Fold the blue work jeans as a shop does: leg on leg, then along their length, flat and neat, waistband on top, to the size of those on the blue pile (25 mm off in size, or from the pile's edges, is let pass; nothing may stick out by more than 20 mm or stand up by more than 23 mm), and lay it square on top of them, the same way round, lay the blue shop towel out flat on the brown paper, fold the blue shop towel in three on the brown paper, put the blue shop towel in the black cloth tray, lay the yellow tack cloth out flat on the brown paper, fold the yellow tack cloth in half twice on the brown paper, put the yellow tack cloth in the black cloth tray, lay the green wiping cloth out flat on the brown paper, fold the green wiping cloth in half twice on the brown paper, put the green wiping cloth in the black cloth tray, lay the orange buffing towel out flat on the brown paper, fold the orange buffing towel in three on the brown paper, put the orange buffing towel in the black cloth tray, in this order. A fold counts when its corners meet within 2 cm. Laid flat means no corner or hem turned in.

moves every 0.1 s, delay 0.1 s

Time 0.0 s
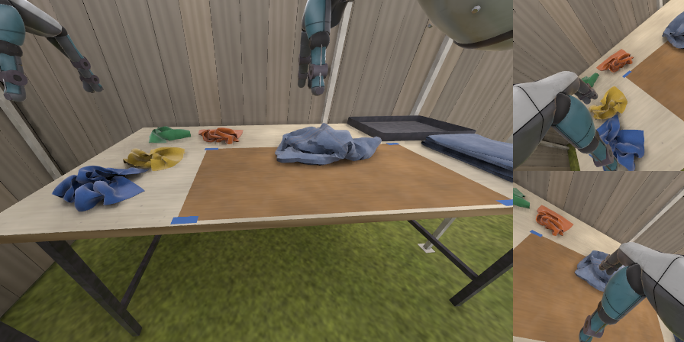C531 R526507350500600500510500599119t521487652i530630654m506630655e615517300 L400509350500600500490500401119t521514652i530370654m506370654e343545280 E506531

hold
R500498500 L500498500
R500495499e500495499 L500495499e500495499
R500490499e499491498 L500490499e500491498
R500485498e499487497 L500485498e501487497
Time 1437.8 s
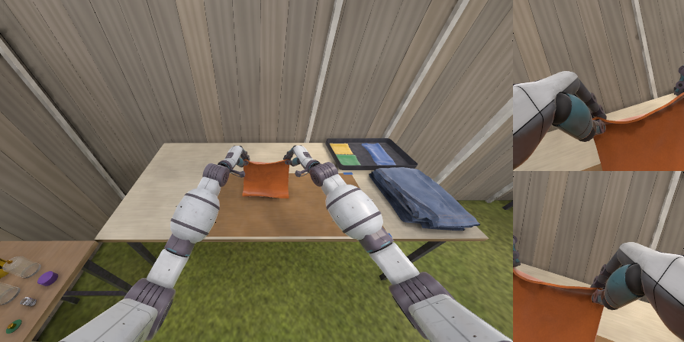C542 R540644432461575554500442581000t521549654i531566656m506566653e606638278 L485643432539575554500559419000t521453653i531435655m506433653e422651279 E500542

L500503502
R500500499
hold
hold
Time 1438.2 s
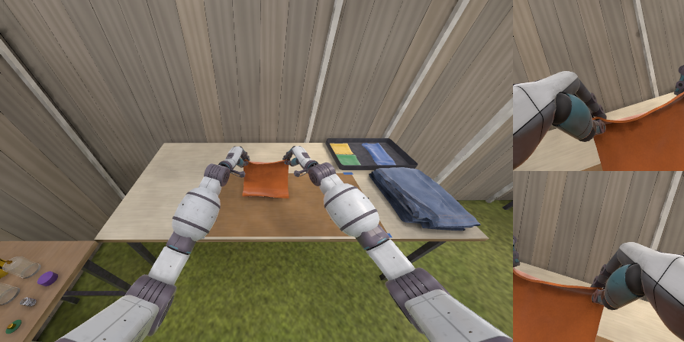C542 R540646435461575554500441581000t521549654i531566656m506566653e605638280 L485645434539574554500559419000t521453653i531435655m506433653e423650280 E500542

L500501501
hold
hold
R500500500
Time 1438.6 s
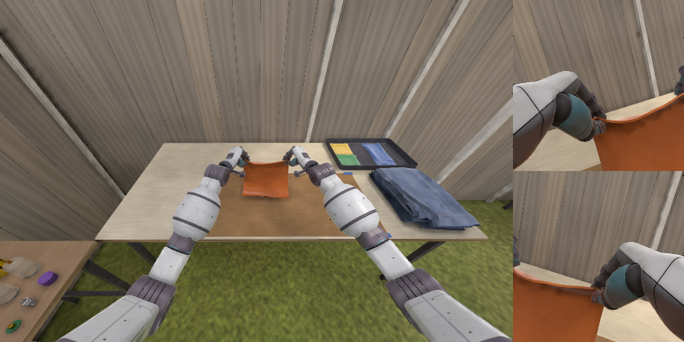C542 R540646435461575554500442581000t521549654i531566656m506566653e605638279 L485646434539574554500559419000t521453653i531435655m506433653e423650280 E500542

hold
hold
hold
R500505505 L500506504
R500510510 L500511507
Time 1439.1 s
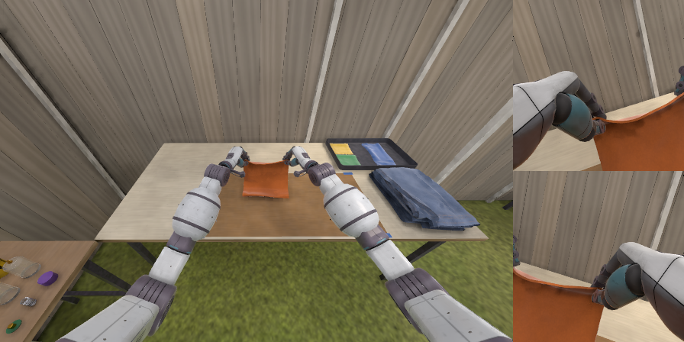C542 R540646435461575554500441581000t521549654i531566656m506566653e605638280 L485646434539574554500559419000t521453653i531435655m506433653e423650280 E500542

R500512512 L500514509
R500511512 L499514510
R500510511 L499514510
R500511511 L499513508
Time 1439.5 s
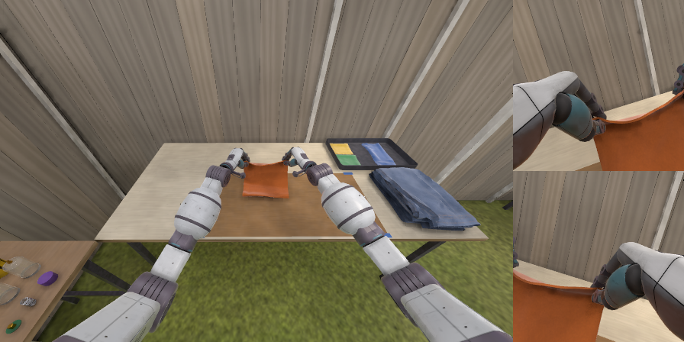C542 R540651439461575554500441581000t521549654i531566656m506566653e603637283 L485651438539574554500559419000t521453653i531435655m506433653e423649282 E500542

R500510511 L500513508
R500509509 L500512508
R500506505 L500508505
R500502502
